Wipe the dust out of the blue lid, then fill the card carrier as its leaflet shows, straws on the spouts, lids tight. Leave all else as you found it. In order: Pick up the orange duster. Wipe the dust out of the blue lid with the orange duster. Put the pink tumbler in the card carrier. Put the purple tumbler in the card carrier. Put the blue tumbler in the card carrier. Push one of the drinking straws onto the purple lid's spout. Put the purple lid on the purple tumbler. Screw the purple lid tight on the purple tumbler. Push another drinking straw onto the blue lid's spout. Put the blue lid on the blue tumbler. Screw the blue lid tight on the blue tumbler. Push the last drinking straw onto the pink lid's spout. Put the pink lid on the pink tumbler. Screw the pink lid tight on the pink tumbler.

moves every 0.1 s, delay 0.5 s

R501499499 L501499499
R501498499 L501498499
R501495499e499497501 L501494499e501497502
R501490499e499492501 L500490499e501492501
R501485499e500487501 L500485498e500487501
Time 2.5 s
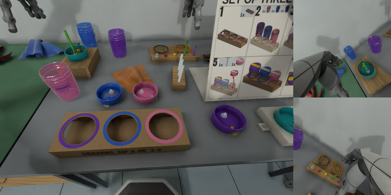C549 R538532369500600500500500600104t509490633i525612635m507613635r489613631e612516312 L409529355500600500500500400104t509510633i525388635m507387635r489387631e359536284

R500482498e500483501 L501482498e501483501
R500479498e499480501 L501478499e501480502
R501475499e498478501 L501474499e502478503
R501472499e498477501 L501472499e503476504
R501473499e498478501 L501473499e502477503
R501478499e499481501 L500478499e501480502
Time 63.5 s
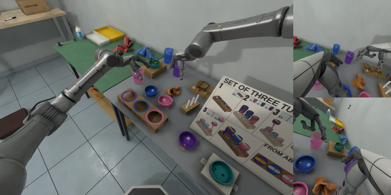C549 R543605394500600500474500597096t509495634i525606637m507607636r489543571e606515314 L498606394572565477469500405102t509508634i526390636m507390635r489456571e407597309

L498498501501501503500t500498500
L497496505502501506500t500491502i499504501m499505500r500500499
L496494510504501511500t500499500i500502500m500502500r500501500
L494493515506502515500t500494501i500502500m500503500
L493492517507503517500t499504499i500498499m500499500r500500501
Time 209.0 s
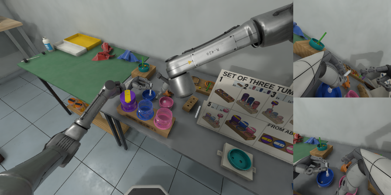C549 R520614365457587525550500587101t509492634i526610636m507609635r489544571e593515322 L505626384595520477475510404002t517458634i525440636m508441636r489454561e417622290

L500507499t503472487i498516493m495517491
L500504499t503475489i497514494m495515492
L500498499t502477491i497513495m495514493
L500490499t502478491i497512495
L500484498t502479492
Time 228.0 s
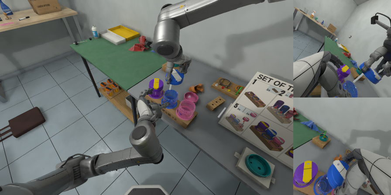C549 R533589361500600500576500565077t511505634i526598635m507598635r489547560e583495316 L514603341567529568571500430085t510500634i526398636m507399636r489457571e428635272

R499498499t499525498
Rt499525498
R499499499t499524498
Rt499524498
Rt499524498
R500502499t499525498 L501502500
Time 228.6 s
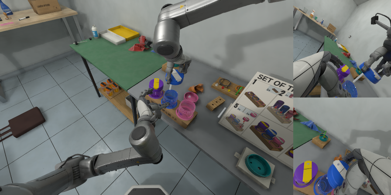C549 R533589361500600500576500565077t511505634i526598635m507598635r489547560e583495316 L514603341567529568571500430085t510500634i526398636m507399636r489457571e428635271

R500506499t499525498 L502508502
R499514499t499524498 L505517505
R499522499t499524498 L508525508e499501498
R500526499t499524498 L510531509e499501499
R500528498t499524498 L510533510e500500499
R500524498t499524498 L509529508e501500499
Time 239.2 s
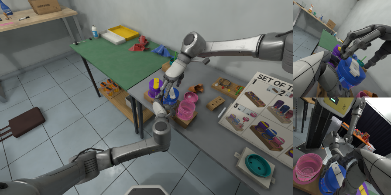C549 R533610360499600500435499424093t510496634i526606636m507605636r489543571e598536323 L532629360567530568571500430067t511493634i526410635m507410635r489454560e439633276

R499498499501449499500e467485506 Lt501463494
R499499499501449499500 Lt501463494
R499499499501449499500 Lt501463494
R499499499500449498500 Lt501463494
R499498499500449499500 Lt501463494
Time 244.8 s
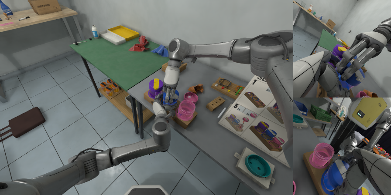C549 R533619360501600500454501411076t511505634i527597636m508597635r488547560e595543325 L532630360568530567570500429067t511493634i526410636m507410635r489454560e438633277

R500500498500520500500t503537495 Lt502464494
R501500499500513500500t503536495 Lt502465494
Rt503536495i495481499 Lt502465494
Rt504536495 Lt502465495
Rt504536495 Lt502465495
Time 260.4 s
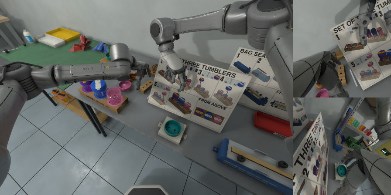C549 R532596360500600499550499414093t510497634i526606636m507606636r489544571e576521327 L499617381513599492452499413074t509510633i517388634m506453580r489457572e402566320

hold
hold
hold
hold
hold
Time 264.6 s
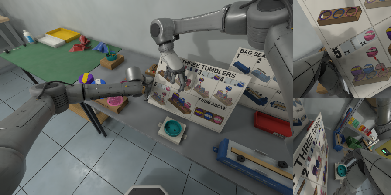C549 R532596360500600499550499414093t510497634i526606636m507606636r490544571e576521328 L508644386514599492451500413074t509510633i517388634m506453580r489457572e414581320

Lt499498501i500507501m500500496r500500497
Lt500495501r500500497
Lt500494500i500504500m500500497r500500497
Lt500494500m500500497r500500497
Lt500494501m500500497r500500497
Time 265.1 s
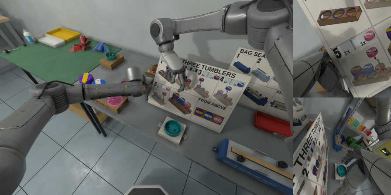C549 R532596360500600499550499414093t510497634i526606636m507606636r490544571e576521328 L508643386514599492451500413062t510502634i517396636m506453580r489457571e414581320

L499499498t500495501m501500497r500499497
L497499494
L494499489t500494500i500506501m500500498
L491500485
L489500482e485501494
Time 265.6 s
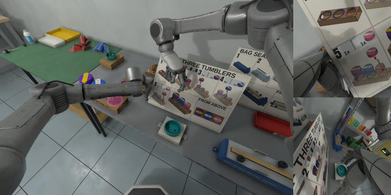C549 R532596360500600499550499414093t510497634i526606636m507606636r490544571e576521328 L508643386514599492451500413061t510502634i517398636m506453575r489457566e414581320

L488500480t500496501r500499499e483501493
L487499480e483501492
L488500480e484501492
L488500479t500496500
L488501479t499496500
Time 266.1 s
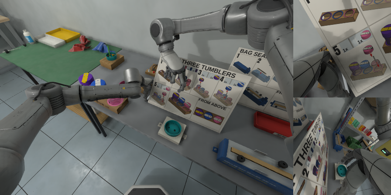C549 R532596360500600499550499414093t510497634i526606636m507606636r490544571e576521328 L506643382514599493451500413059t510501634i517398635m507453572r489456564e410582318

L488501480t499496500
L488501480t499496500
L489501480t499497500
L491501483t499497500
L493501487t499497501
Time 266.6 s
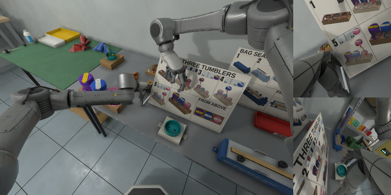C549 R532596360500600499550499414093t510497634i526606636m507606636r490544571e576521328 L500643373514599493452501412059t510500634i517398636m507453571r489455563e401582314

Lt499497501i500506501
L499501496t499497501
Lt499497500
Lt499497500
L500501499t499498500i500504501
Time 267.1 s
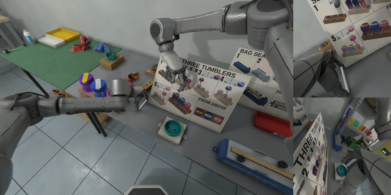C549 R532596360500600499550499414093t510497634i526606636m507606636r489544571e576521328 L494643363514599493452501413058t510499634i517398636m507453571r489455563e393584309

L500501499500501500500t500499500i500501500
Lt500501500i500499500
hold
Lt500501500
Lt500501500i500500501
Lt499503500i500497500
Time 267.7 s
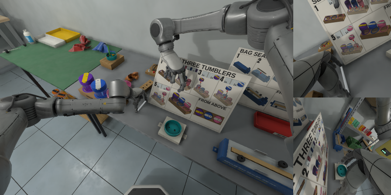C549 R532596360500600499550499414093t510497634i526606636m507606636r490544571e576521328 L493643362514599493451501413059t510500634i517397636m507453571r489455563e391584308

L500497499t499506499i500492498m500500503r500501503
L500493499t499506499i500494498m500500506r500501505
L501488499t499505499i500496499m500500506r500501506
L501482499m500500505r500501505
L500471499m500500503
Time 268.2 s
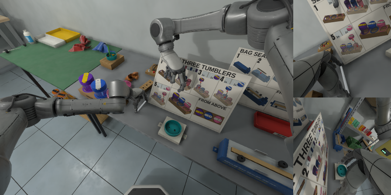C549 R532596360500600499550499414093t510497634i526606636m507606636r489544571e576521328 L493643361514599493451501413063t510502634i516394636m507453571r489455563e392584308

L500460499t500501500e497472510
L501450499m500500501r500500501e497465512
L501445499e497463511
L501443499e499463510
L500446499e498462508
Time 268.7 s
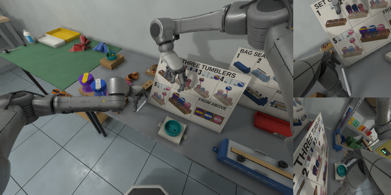C549 R532596360500600499550499414093t510497634i526606636m507606636r490544571e576521328 L493635362514599493451501413073t509510633i516388634m507453579r489457570e390580309

L500458499e500471506
L501472499
L501485500
L500495499
hold
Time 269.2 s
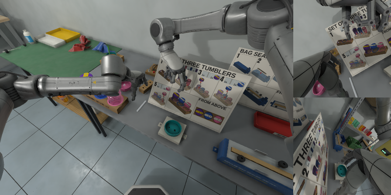C549 R532596360500600499550499414093t510497634i526606636m507606636r489544571e576521328 L493608362514599493451501413074t509510633i516388634m507453580r489457571e388561314

hold
Ri499500500
Rt500499500i498501500m499492499
Rt499497500i495503500m498466489
Rt499495499i493505499m499451470
Rt499495499i493505499m501454456
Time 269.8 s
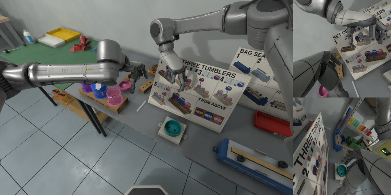C549 R532596360500600499550499414093t510497634i526606636m507606636r490544571e576521328 L493601361514599493451501413074t509510633i516388634m507453580r489457571e388556314

Rt499496499i497503499m499475460
Rm501490475
Ri498501500
Rm501500495
B500501502
B500508512
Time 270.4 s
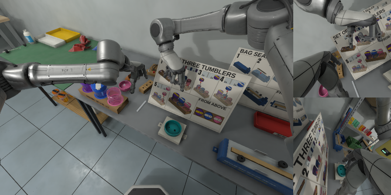C549 R532596360500600499550499414073t509491633i518612635m506549592r489544571e576521328 L493601361514599493451500413074t509510633i516388634m507453580r489457571e388556314

B499521528
B498533545
L492499499500499499500 B498542557
B497545562
L499499498 B497542558
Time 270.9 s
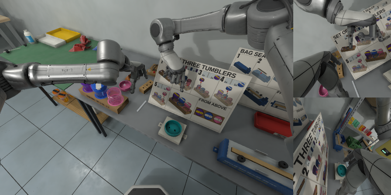C549 R532596360500600499550499414074t509490633i516612634m507547580r489544571e576521327 L493601361514599493451500413074t509510633i516388634m507453580r489457571e388556315

B498534547
B499522531
hold
hold
hold
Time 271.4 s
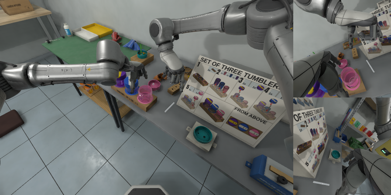C549 R533596359501600499550499414074t509490633i516612634m507547580r490544571e578521327 L493601361514599492451500413074t509510633i516388634m507453580r489457571e390556314

hold
hold
hold
hold
hold
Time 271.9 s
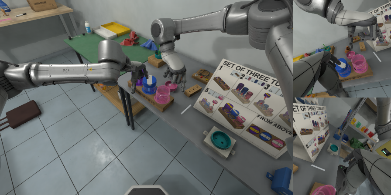C549 R533597360500600499550499414074t509490633i516612634m507547580r490544571e575521328 L493601362514599493451500413074t509510633i516388634m507453580r489457571e388556315

hold
R502500498t500502501i500498501
R506502496500498500500t501507501i500491501
R514505493500496500500t502510501i500488501
R526510490501493500500t502510500i500488500
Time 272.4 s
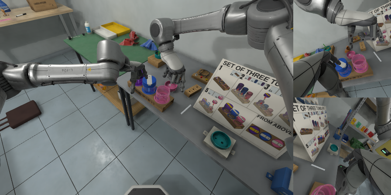C549 R533596360500600499550499414074t509490633i516612634m507547580r489544571e576521328 L493601362514599493451500413074t509510633i516388634m507453580r489457571e388556315

R535515486501490500500t501507500i500490498
R539519485500489500500i500490495
R536522485500490500500t501502498i500490492
R526529489500492500500t501505499i500490490
R515536493500495500500t502508496i500490493
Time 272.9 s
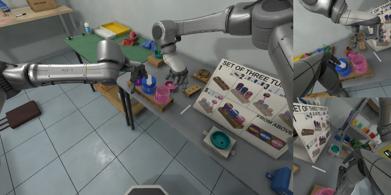C549 R537598358500600499554499416062t510497634i516601635m507547580r490544571e579521327 L493601361514599493451500413074t509510633i516388634m507453580r489457571e388556314

R507541497t502510494i500490497
R502541499t503510491i501490500
R500533498t503510492i501495500e492521506
R500522498500500500500t502510495i501495500e493513504
R500510498t502509498i501496500
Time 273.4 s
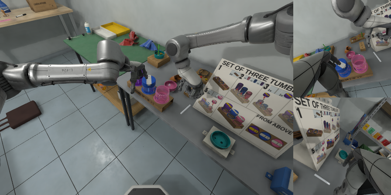C549 R553613352500600500568500426041t512507633i517582624m507547580r490544571e592525324 L493601362514599493451500413074t509510633i516388634m507453580r489457571e388556315

Rt501507499i500496500
Rt501505500
Rt501504500
Rt501504500
R500501499t500502499i500498499
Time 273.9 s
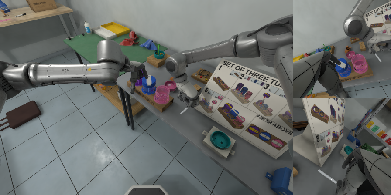C549 R554629351500600499568500427020t515523623i518572624m507547580r490544571e590533326 L493601361514599493451500413074t509510633i516388634m507453580r489457571e388556314

R500504499t500504499i501495498m500500498r500500498
R500510499t500501500i500499500m499500500r499500500
R500515499t500501501i500502501m500500501
R500518499r500500501
R500519498
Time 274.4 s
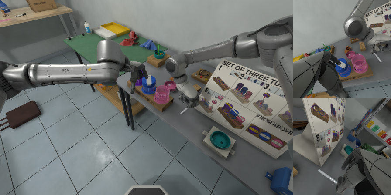C549 R554629351500600500568500427013t516530622i518570624m507547580r490544571e590533326 L493601362514599493451500413074t509510633i516388634m507453580r489457571e388556315

R500519498501501500500
R500519498
R499517499
R500514499
R500510499
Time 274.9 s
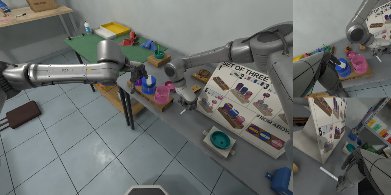C549 R554637351500600500568500427011t516531623i518570624m507547580r489544571e589539327 L493601362514599493451500413074t509510633i516388634m507453580r489457571e388556315

R500507499
R500504499
R500503498
hold
hold
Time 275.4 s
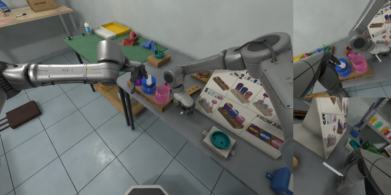C549 R554646351500600500567500426011t516531623i518570624m507547580r489544571e587545327 L493601362514599493451500413074t509510633i516388634m507453580r489457571e388556314

Rt501503500i500499501
Rt501506500i500496501
hold
Rt501506500i500495501
Rt501506500i500495500
Rt501506500i500495500
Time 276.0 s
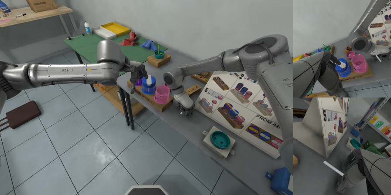C549 R554647351500600500567500426010t517532623i518569623m507547580r489544571e587546328 L493601362514599493451500413074t509510633i516388634m507453580r489457571e388556315

Rt501506500i501495500
Rt501505500
Rt500502499i500498500m500500499
Rt500504498i500496498m500500497r500500497
Rm500500496
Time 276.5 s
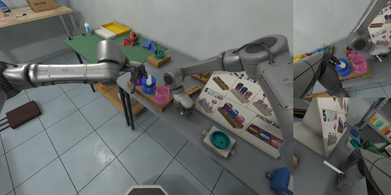C549 R554647351500600500567500426000t518541623i519563623m507547580r489544571e587546328 L493601362514599493451500413074t509510633i516388634m507453580r489457571e388556315

Rt501506498i501495498r500500497
Rm500500497r500500497
Rm500500497r500500497
hold
Rt500505498m500500497r500501497
R500499499
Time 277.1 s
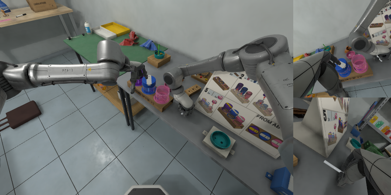C549 R554647351500600500567500426000t518543622i519562623m507547577r489544568e587546328 L493601362514599493451500413074t509510633i516388634m507453580r489457571e388556315

R500497499t500505498m500500497r500501497
R500494499
R500491499m500501498r500501499
R500490499
R500490499
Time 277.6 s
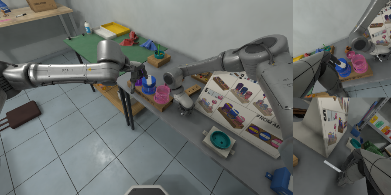C549 R554647351500600500567500426000t518543622i519562623m507547572r489545564e587546328 L493601362514599493451500413074t509510633i516388634m507453580r489457571e388556315

R500490499
R501489499
R501484499
R500477499
R500465499
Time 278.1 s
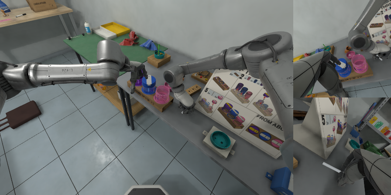C549 R554643351500600500567501426000t518543622i519561623m507548570r489546562e588543327 L493601362514599493451500413074t509510633i516388634m507453580r489457571e388556315

R500455499
R500448499e504468495
R500450499
R500461499
R500474499
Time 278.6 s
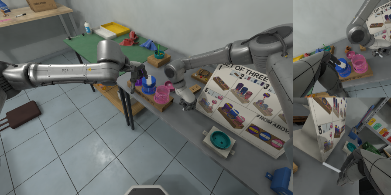C549 R554633351500600501567501426000t518543622i519561623m507548570r489546562e590536326 L493601361514599493451500413074t509510633i516388634m507453580r489457571e388556314

R500487499
hold
hold
hold
hold
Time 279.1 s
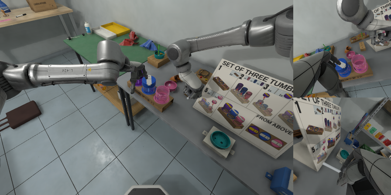C549 R554611351500600501567501426000t518543622i519561623m507548570r489546562e593523323 L493601362514599493451500413074t509510633i516388634m507453580r489457571e388556315

hold
Li502500500m500500506
Li505499500m499496524
Li507499500m499471546
Li507499500m500447547
Lm501447528
Lm502461508
Lm501481500
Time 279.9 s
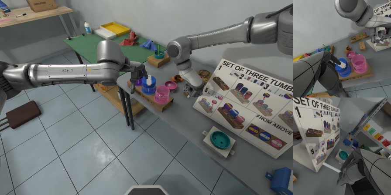C549 R554610351500600500567500426000t518543622i519561623m507548570r489546562e593522323 L493601362514599493451500413073t509510633i518388635m507453584r489457571e388556315

Lm500491500
Lt500498501i500501501m500501501
R499498500501499499500 L500499500499500498500t501494501i500507501m500507501
R497497501504498499500 L501498502497499496500t501491501i500510501m500510500
R494496502508495498500 L501497506494499493500t502490501i500510500m500511500
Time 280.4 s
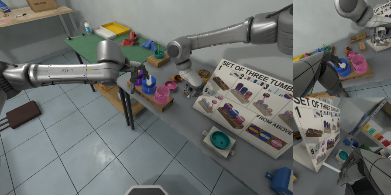C549 R554610351500600500567500426000t518543622i519561623m507548570r489546562e593522323 L493601362514599493451500413104t509510633i526387635m507390635r489457571e388556315

R492495504511492496500 L502496510491498490500t501493500m500511499
R490493506513490495500 L503495512489498487500i500505499m500511500
R489493506513490495500 L503495512488497486500t501498499i500507500m500511500
R489493506514490495500 L503495512488497485500t501495499i500509499m500511500
R490493506514490496500 L504495512488497485500t501491500i500510500m500511500
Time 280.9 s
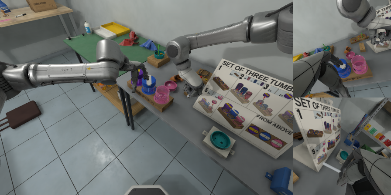C549 R553610352501600504569502428000t518543622i519561623m507548570r489546562e593521323 L493601362518598490452499412091t510504634i525397637m507396636r489457571e388556314

R490493505514490496500 L504496512489497486500t502490500i500510500m500511500
R490494505514490495500 L504496512489497486500t502490500i500511500m500511500
R490494506514490495500 L504496512488497485500t502490500i500511500m500510500
R489494507514490495500e480490501 L504496512488498485500t502490500i500511500m500505500
R490494506514490495500e480491501 L504497511488498486500t502490500i500507500m500503500
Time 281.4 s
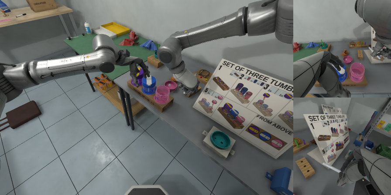C549 R548606357506595531582512445000t518543622i519561623m507548570r489546562e586513323 L496598369543585469455491411064t511493634i525410635m507416635r489457571e387559313

R490494506514490495500e481493501 L505496511489497486500t502490500i500505500
R491494506513490496500e482494501 L505496511489497486500t500499500i500501500m500502500
R491494506514490496500e481497502 L505497511488497486500t500497499i500504499m500504499r500500498
R491494506514490495500e481498502 L505497511488497486500t500499500i500502500m500501500r501500500
R491495506514490495500e479499502 L505498511488498486500t501496500m500499500r500500501
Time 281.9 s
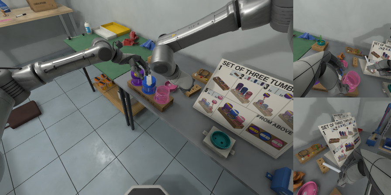C549 R542603362506583555592516465000t518543622i519561623m507548570r489546562e577507323 L499595375564562455455483412035t514478634i525426635m507428635r489457571e390565314

R492495506514490495500 L505498511488498486500r500500501
R492495506514490495500 L506497511488497486500i500501500m500501500
R491495507514490495500 L506497510488497486500t500496499i500503499m500503499r500500497
R492495507514491496500 L506498510488497486500t500500501i501500500m500501500r499500500
R492495507514491496500 L506497510488497486500t500500501i500499500m500498500r500500501
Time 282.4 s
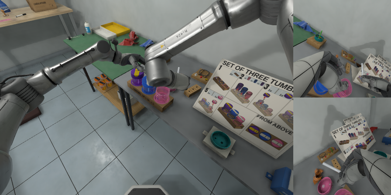C549 R537599367500567574598514487000t518543622i519561623m507548570r489546562e567504324 L502593381579533448454476415026t515472634i525430635m507430635r490457571e396575315

R492495507514490495500 L507497509488497486500
R493496506512491496500 L510497506490498488500
R495497504510494497500 L514496501492498491500
R497498502506496498500 L515495496495499494500e510504501
L514496493
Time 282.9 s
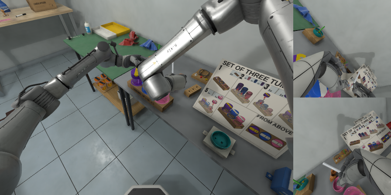C549 R532596372491547588600507507000t518543622i519561623m507548570r489546562e557505325 L505591388585500448451469419023t515470634i526430635m507431635r489457571e406585315

L510497494
L505498496
hold
R500499499
hold
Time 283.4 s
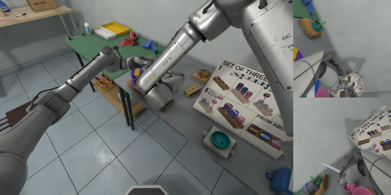C549 R529595375483535592598500518000t518543622i519561623m507548570r489546562e551508325 L511588389585481451448467421024t515470635i525430635m507429635r489456572e411589315

R501499499501500500500
hold
L500499499
hold
R500499498
hold
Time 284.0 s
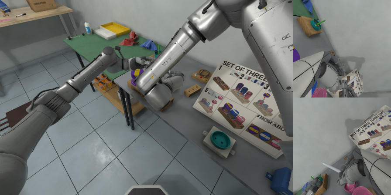C549 R529595375483534592598500518000t518543622i519561623m507548570r489546562e551508325 L512588388585481451448467421024t515470635i525430635m507429635r489456572e411589315

hold
L504498497
L508497495
R501499499 L513495492
L517494490
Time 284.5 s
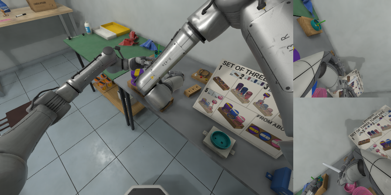C549 R529595374483534593598500518000t518543622i519561623m507548570r489546562e551508325 L512588388585481451448467421024t515470635i525430635m507429635r489456572e411589315

L519494489
L519495489
L517496490
L516496490
L512496492
